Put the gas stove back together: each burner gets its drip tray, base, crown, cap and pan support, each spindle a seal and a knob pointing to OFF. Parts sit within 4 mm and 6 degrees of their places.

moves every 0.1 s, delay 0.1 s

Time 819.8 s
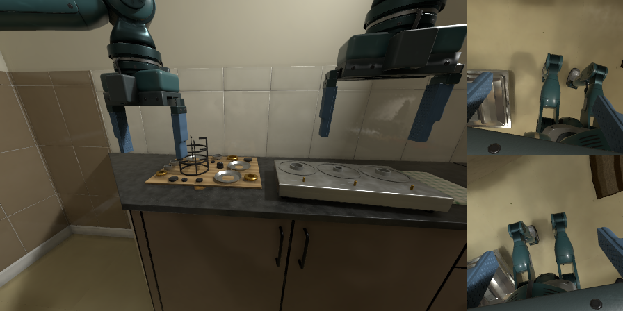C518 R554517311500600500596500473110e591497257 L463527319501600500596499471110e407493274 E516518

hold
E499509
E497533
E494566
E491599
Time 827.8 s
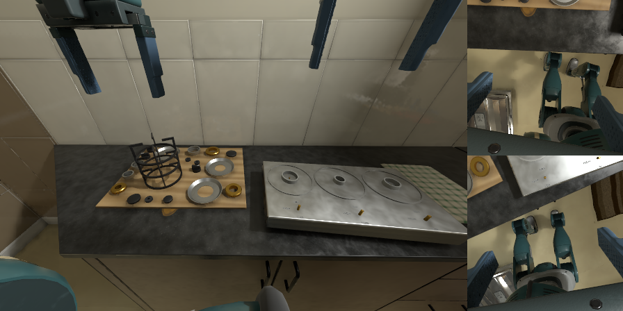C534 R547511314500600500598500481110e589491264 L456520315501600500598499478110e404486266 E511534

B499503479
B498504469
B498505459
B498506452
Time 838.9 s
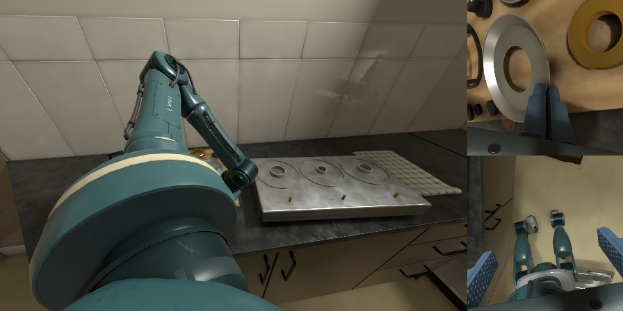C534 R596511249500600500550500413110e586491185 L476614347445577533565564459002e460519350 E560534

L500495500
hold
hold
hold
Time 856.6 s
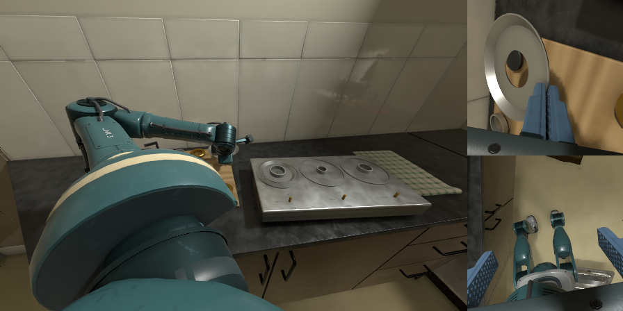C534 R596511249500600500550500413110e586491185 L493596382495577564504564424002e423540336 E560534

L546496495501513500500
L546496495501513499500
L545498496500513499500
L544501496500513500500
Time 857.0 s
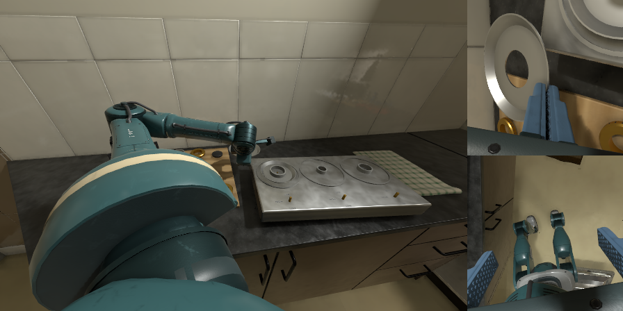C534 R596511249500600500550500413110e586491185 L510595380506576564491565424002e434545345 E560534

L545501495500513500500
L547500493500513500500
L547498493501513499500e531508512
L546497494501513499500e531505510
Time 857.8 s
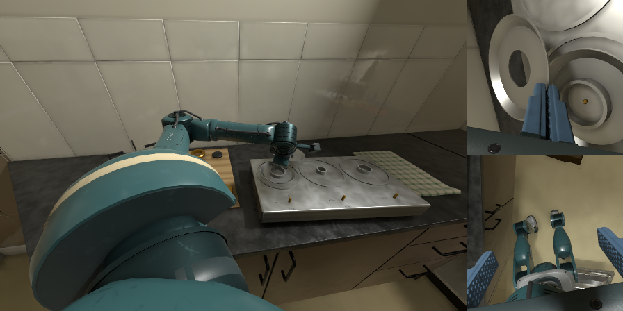C534 R596512249500600500550500413110e586491184 L553595375532577556461564434002e462554356 E560534

L543499494501509499500
L544499494501508499500e536503501
L544499494501507499500e536501500
L544498495501507499500
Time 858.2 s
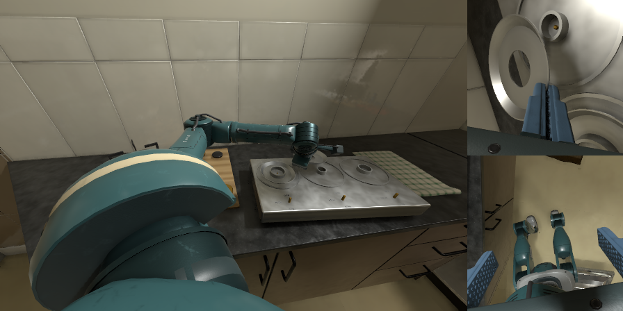C534 R596512249500600500550500413110e586491184 L573595373540576551452565440002e477557357 E560534

L544499495501507499500
L544500494501507499500
L544502494501507499500
L544502495501507499500
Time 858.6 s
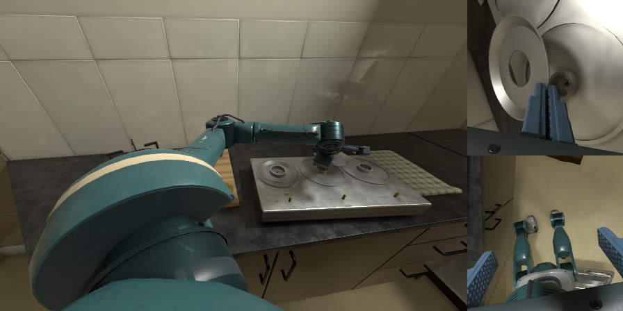C534 R596511249500600500550500413110e586491185 L592594370546575547447566447002e493557355 E560534

L544501494501507499500
L543501493500507498500
L540503493500506498500
L534506495501505499500
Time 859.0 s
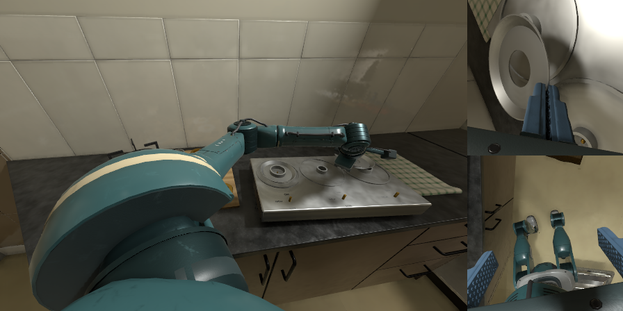C534 R596511249500600500550500413110e586491185 L612595368551575542442566453002e508559350 E560534

L523509497501504499500
L512512498
L504511499
L501507500500500500500
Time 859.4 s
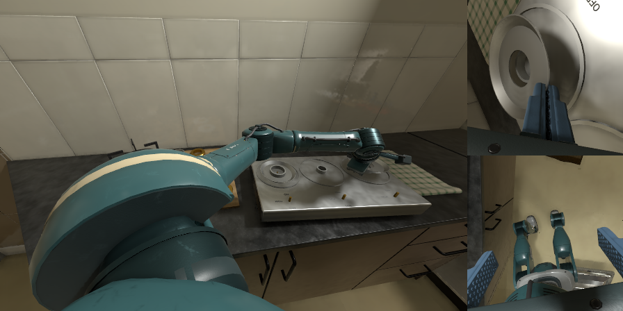C534 R596511249500600500550500413110e586491185 L622598366554574540440567457002e517560345 E560534

L500504500
hold
hold
hold
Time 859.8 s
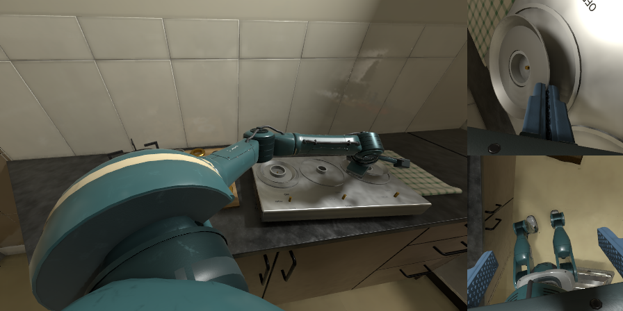C534 R596511249500600500550500413110e586491185 L623600366554574540440567457002e517561344 E560534

L499499500
L499499500501500499500
hold
L500501500501500499500
L500501500501500499500
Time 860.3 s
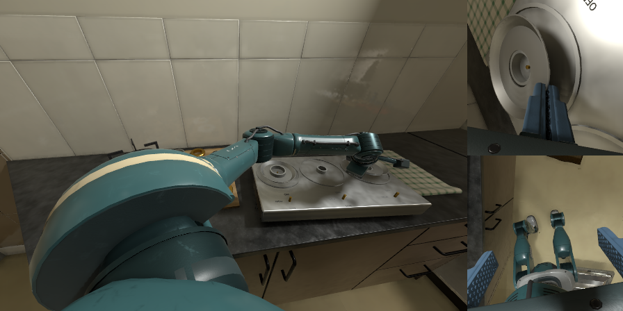C534 R596511249500600500550500413110e586491185 L623600366555573540441568457002e517561344 E560534

L499501500501500498500
L499501500501500498500
L499501500501500499500
L500501500502500499500
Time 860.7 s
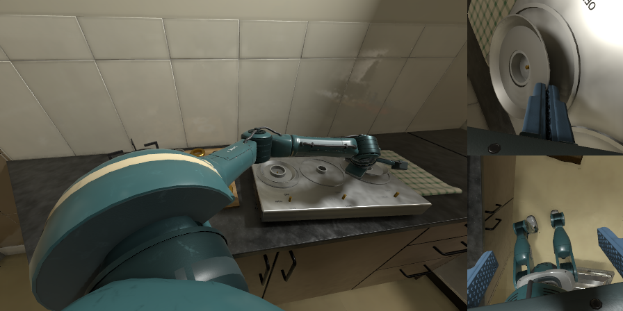C534 R596511249500600500550500413110e586491185 L622601366557571541442570458002e516562345 E560534

L500502500
L500502500
L500503500
L500504500
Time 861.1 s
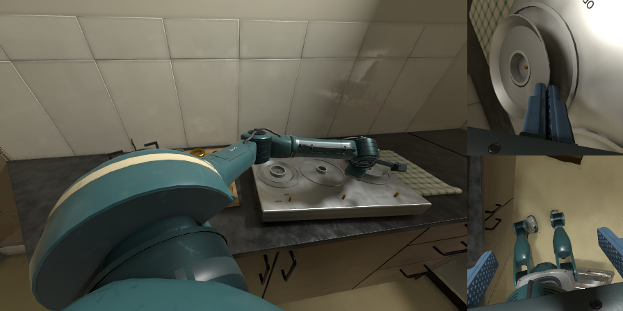C534 R596511249500600500550500413110e586491185 L622602366557570542443571459002e516563345 E560534

L499505500e499499501
L499504500e499498501
L499503500
hold
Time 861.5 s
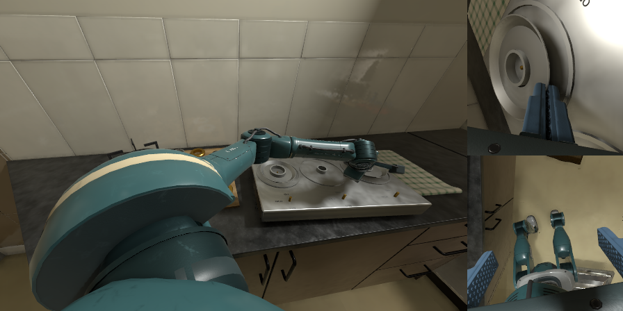C534 R596511249500600500550500413110e585491185 L622604366557570542443571459002e515563345 E560534

L500501500500500500500
hold
hold
hold
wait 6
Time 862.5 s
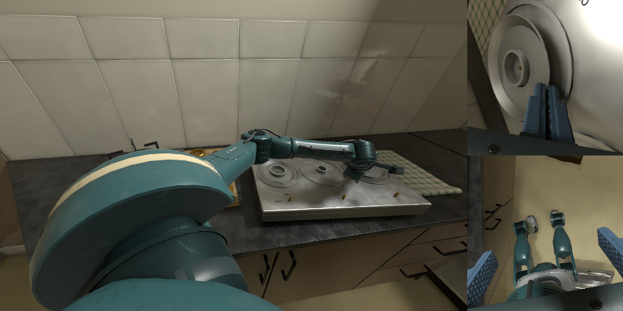C534 R596511249500600500550500413110e586491185 L622604366557570542443571459002e516563345 E560534

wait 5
L500501500
hold
L500502500
hold
hold
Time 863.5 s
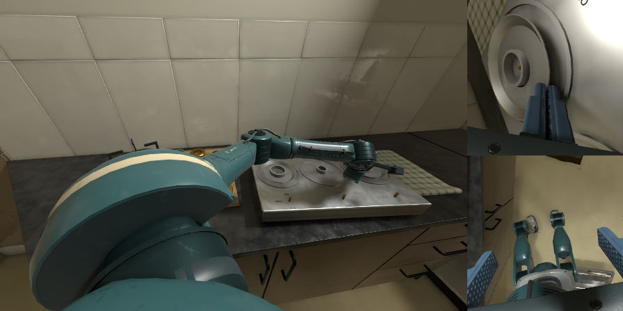C534 R596511249500600500550500413110e586491185 L622605366557570542443571459002e516563345 E560534

hold
L500500500500500500514
L500500500500500500506
hold
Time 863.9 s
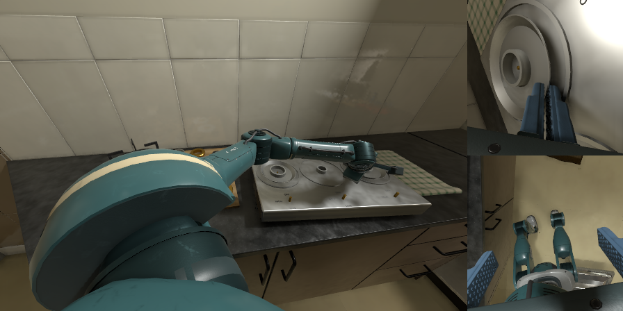C534 R596511249500600500550500413110e586491185 L622605366557570542443571459008e516563345 E560534

hold
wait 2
L499498498
L497496497
L493490496
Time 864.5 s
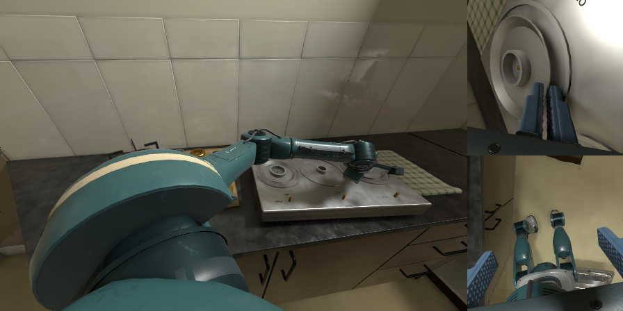C534 R596511249500600500550500413110e586491185 L622604365557570542443571459006e515563345 E560534

L490484496
L487476498
L485471501500499499500
L479474506498495499500
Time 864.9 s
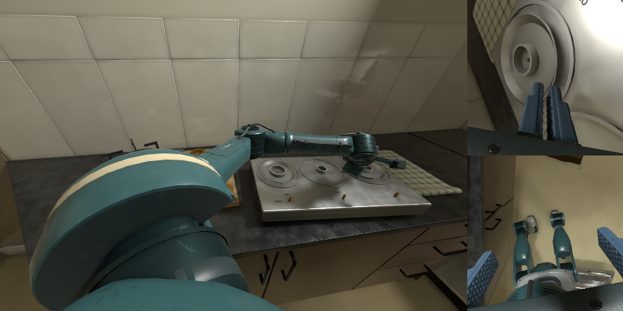C534 R596511249500600500550500413110e586491185 L617596364557570543443572459006e511561348 E560534

L474482510497491498500
L471490513496488496500
L468496514495485496500
L466498514494484496500
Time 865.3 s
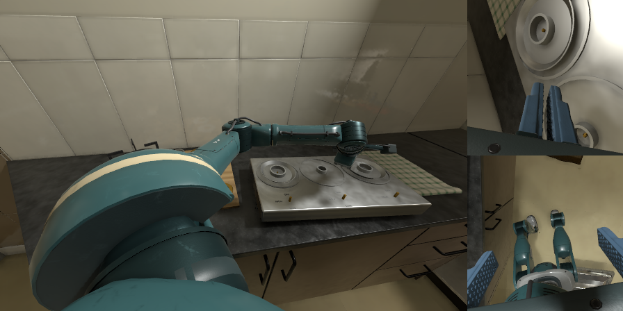C534 R596511249500600500550500413110e586491185 L605589369554570547453572448006e503558352 E560534

L466498515494484496500
L465499515494484495500
L466499514495484495500e476496505
L465499514495484496500
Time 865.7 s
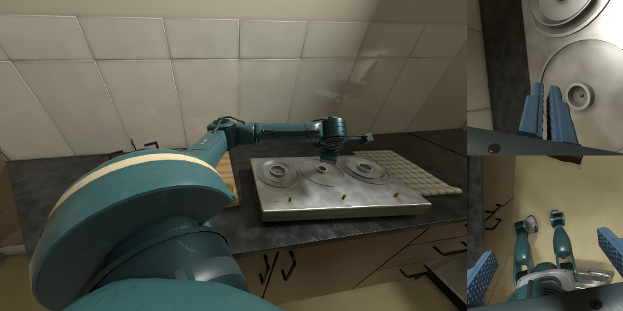C534 R596511249500600500550500413110e586491185 L590588375547570553473569433006e492559355 E560534

L464499514494484496500
L464499515494484496500
L465498516494484496500
L464498515494484496500
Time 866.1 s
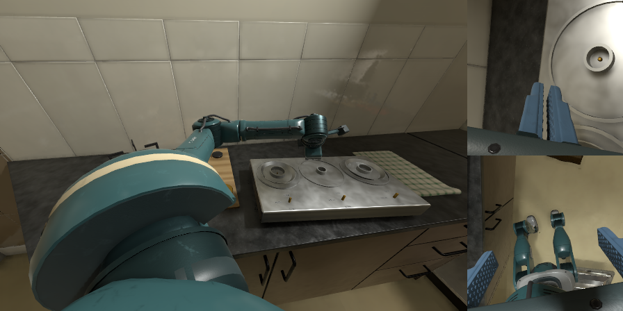C534 R596512249500600500550500413110e586491184 L574589381538572558495564423006e481558357 E560534

L463498514495484495500
L464497513495484495500
L465498513494484496500
L465499513494484496500
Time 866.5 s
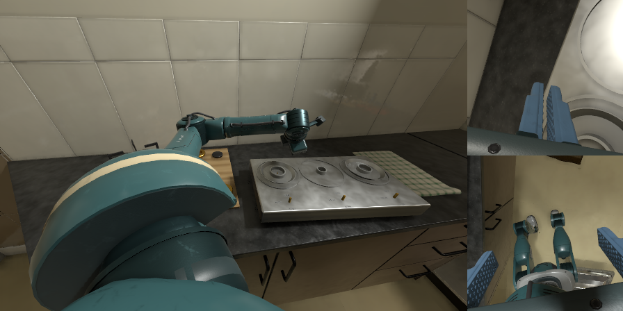C534 R596512249500600500550500413110e586491184 L558588387529575560519557420006e470557357 E560534

L465499513494484496500
L465499513494484496500
L467500513495485496500
L474500509496489497500
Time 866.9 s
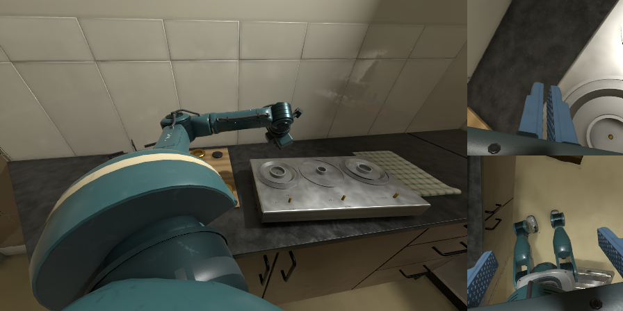C534 R596512249500600500550500413110e586491184 L545587392521578559539549422006e460554356 E560534

L482500505497492498500
L491500503499496499500
hold
hold
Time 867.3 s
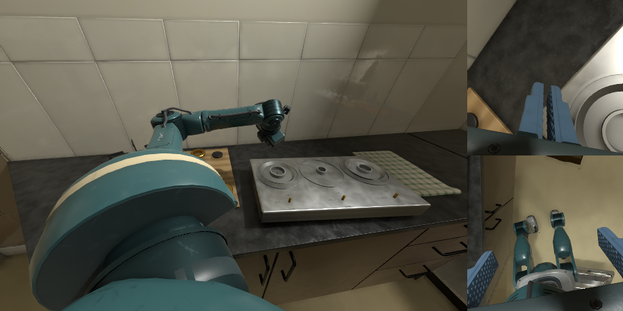C534 R596512249500600500550500413110e586491184 L536587395516580558550544426006e454553354 E560534

hold
L491501502499497499540
L480502504498493498540
L467503507496489497540
L458504509495486496540
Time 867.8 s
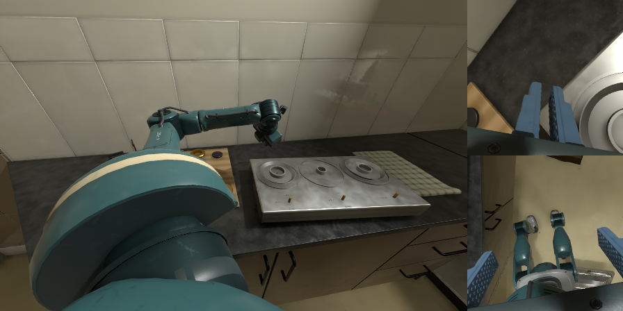C534 R596512249500600500550500413110e586491184 L532588396514580558554542427015e451552353 E560534

L454505511494484495540
L455506513494483495540
L453507514494483495540e475492486
L452507513494483496533
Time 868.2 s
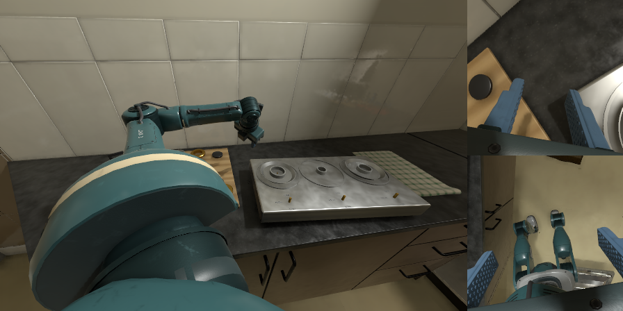C534 R596512249500600500550500413110e586491184 L513590400507584553573532439051e439546348 E560534

L452506512494483495500
L452507510494483495500
L452507511494484495500
L452507512494484496500e485495487
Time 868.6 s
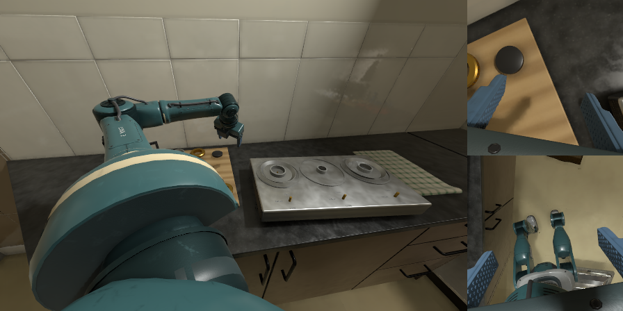C534 R596511249500600500550500413110e586491185 L495592405502588547586522455082e429541341 E560534

L453507512494483496500e487498489
L454508512495483495500
L454509512495483495500
L454510511494484496500
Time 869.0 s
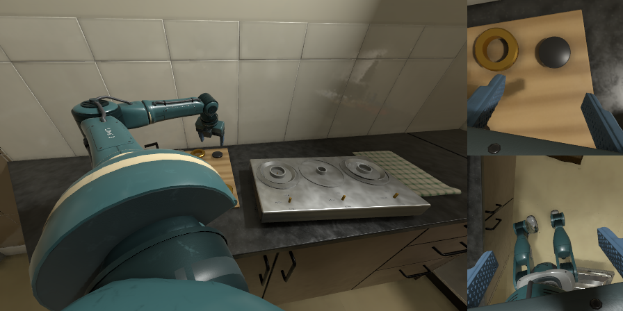C534 R596512250500600500550500413110e586491184 L472597410497592538597512480084e423540336 E560534

L455507511494484496500
L455506511494483495500
L456506511495484495500
L457509511495485496500
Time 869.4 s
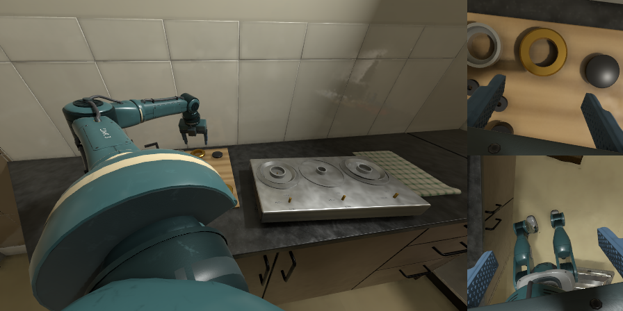C534 R596512249500600500550500413110e586491184 L452600415495596528600503504084e421539334 E560534

L462513510496489498500
L468517509498494499500
L473519509
L476520508500499500500
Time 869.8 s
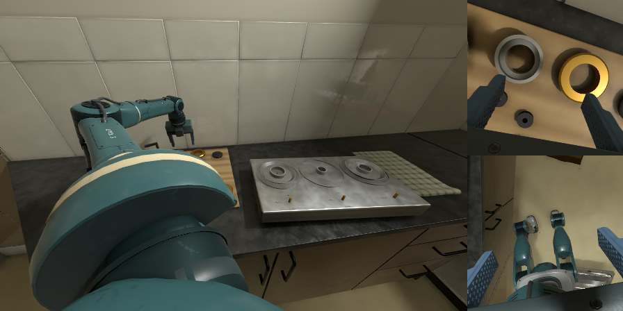C534 R596512249500600500550500413110e586491184 L435606419496597522598500521084e423541336 E560534

L481519507
L486516506
L492512503
L496508501
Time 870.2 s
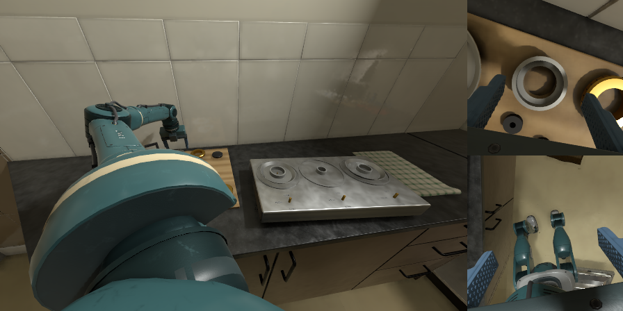C534 R596512249500600500550500413110e586491184 L426614422496598522598500522084e425543338 E560534

L499506500
L500504500
hold
hold
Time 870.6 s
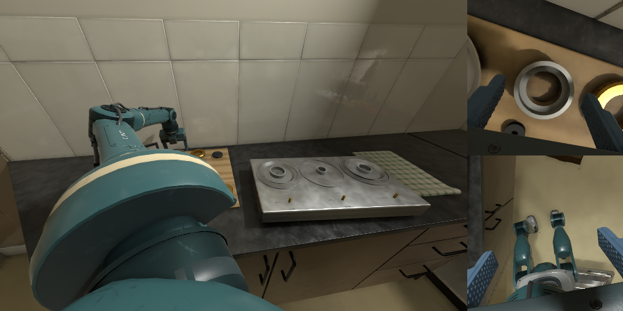C534 R596512249500600500550500413110e586491184 L425617423495597522598500522084e426544339 E560534

L500500500
hold
L500501500
L501502500
L501504500
L500508500
L500510500
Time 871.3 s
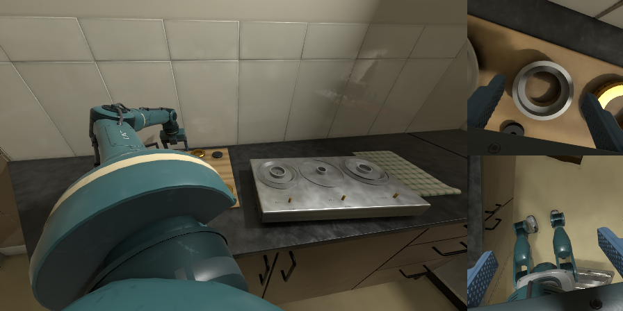C534 R596512249500600500550500413110e586491184 L426618423495597522598500522084e426544339 E560534

L500510500
L500510500
L500508500
L500506499
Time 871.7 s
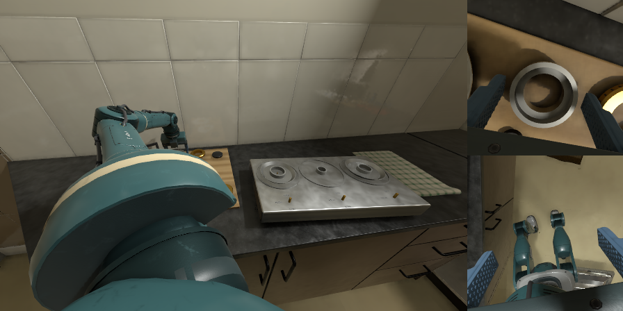C534 R596512249500600500550500413110e586491184 L426622423495597522598500522084e427545340 E560534

hold
hold
hold
L500500500500501500460
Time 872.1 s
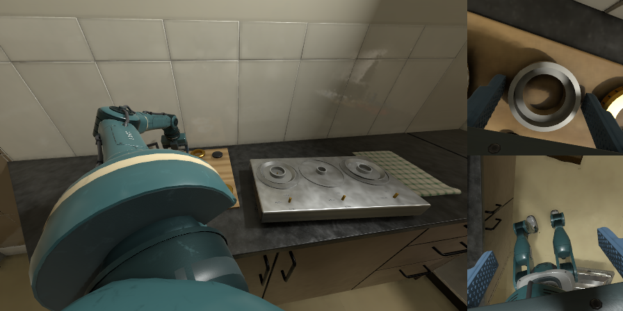C534 R596512249500600500550500413110e586491184 L426624423495597522598500522084e428545340 E560534

L500500500500501500460
L500500500501500500460
hold
hold
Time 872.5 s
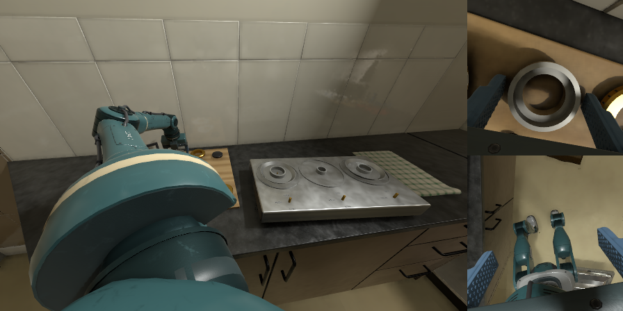C534 R596512249500600500550500413110e586491184 L426624423496597523598500521084e427545340 E560534

L500500500499500500460
L500500500499500500460
L500500500500500500490
L500500500500500500490
L500500500500500500490
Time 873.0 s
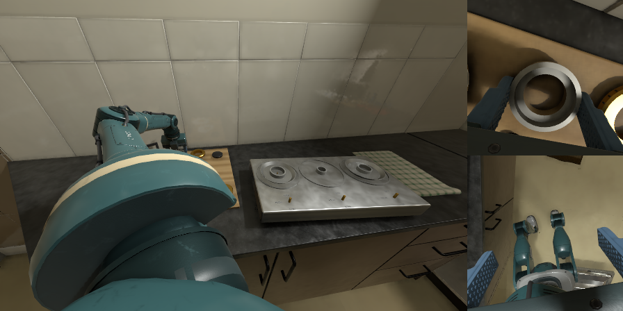C534 R596512249500600500550500413110e586491184 L426624423496597522598500521068e427545340 E560534

hold
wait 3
L500496500
L501491500
L502483499
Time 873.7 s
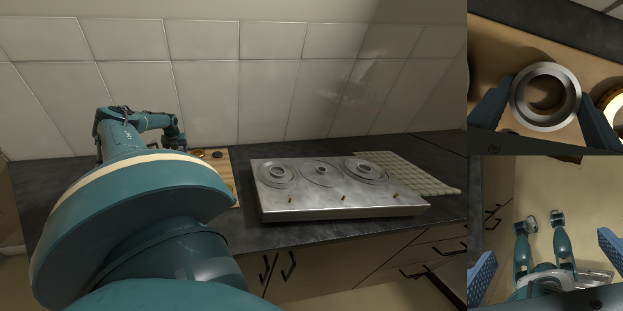C534 R596512249500600500550500413110e586491184 L426623423495597522598500521068e427545340 E560534

L503476498
L509472495500502499500e489496490
L517470493500504499500
L524468490500506500500
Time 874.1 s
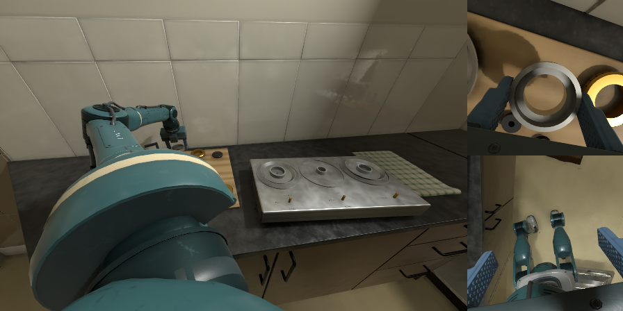C534 R596512249500600500550500413110e586491184 L429612421497597522598499519068e424543337 E560534

L528468487500506500500
L531469487500506500500
L534471487500507500500
L537477485500508500500
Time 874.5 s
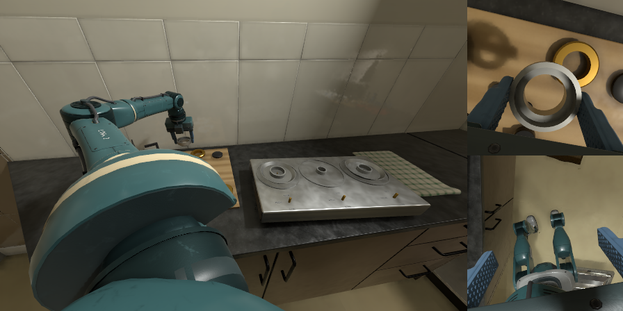C534 R596512249500600500550500413110e586491184 L441598416498597523600499510068e420540333 E560534

L540485482499508500500
L543493480499509499500
L546498479500509499500
L546501479500509500500
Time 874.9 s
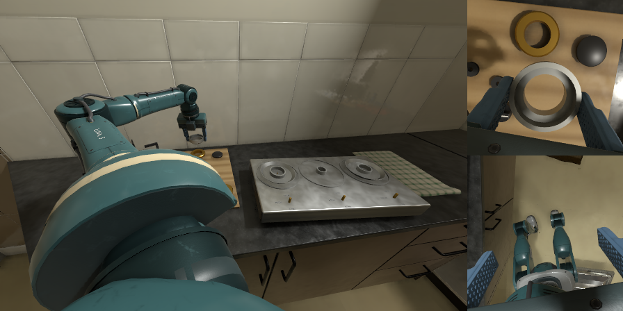C534 R596512249500600500550500413110e586491184 L459592408501597523600499497068e420539332 E560534

L547501479500510500500
L548500479500510499500
L548498478500510499500e512508512
L548498478499510500500
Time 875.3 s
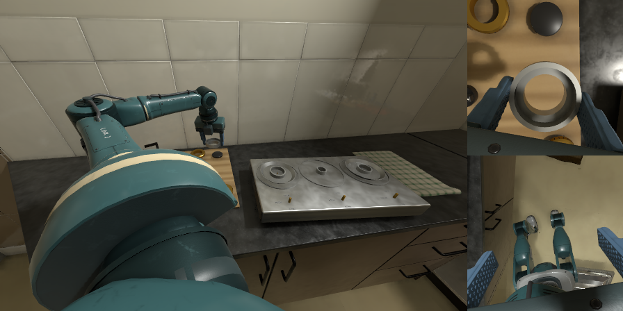C534 R596512249500600500550500413110e586491184 L480592399505597523598499482068e422539335 E560534

L546499480499509500500
L546500480500509500500
L547501479500510500500
L547501480500510499490
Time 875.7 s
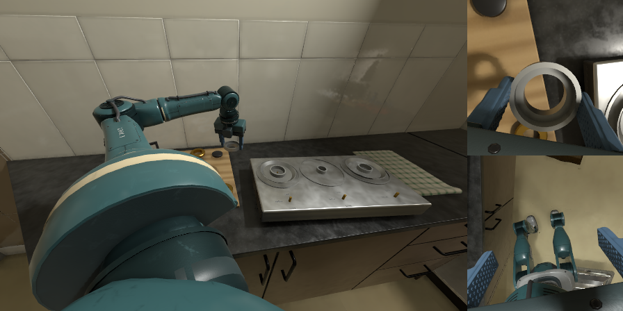C534 R596511249500600500550500413110e586491185 L500591389508597522595500468067e430542342 E560534

L548501481500510499490
L547500480500510500490
L546499479500509500500
L544501480500508499500
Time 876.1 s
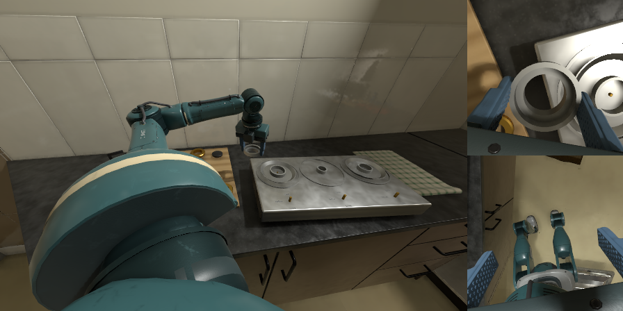C534 R596511249500600500550500413110e586491185 L521591381511597520589499454067e442548350 E560534

L540505482500507499500e532508511
L533509485500504500500e528507508
L528511488500503500500e524507506
L522513491
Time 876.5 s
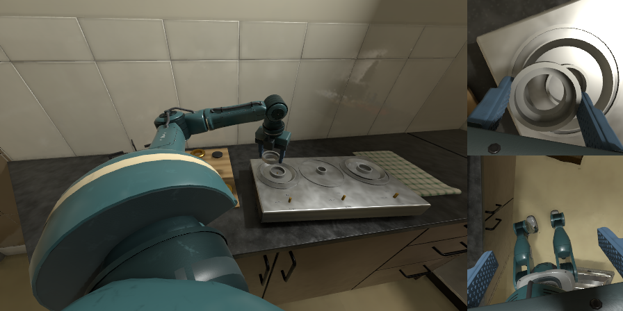C534 R596512250500600500550500413110e586491184 L537595373513597519585499447067e456553355 E560534

L517512493
L509511495
L503509497
L501507499
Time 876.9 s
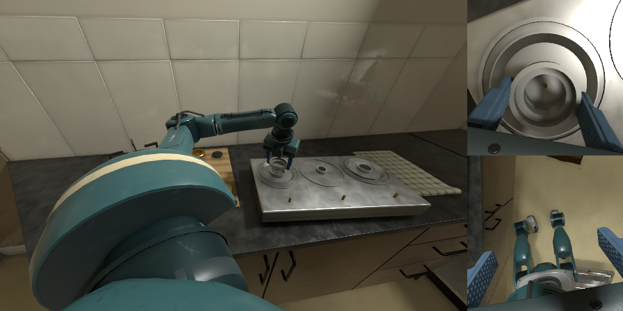C534 R596511249500600500550500413110e586491184 L543600371513597519584499446067e463555356 E560534

L501505500
L501503500
L500502499
hold
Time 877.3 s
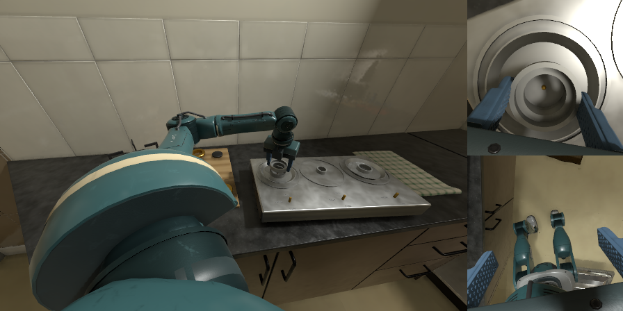C534 R596511249500600500550500413110e586491184 L544602371513597519584499446067e463556356 E560534

hold
L500500500
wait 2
L500501500
L500503500
L500504500
L501504500
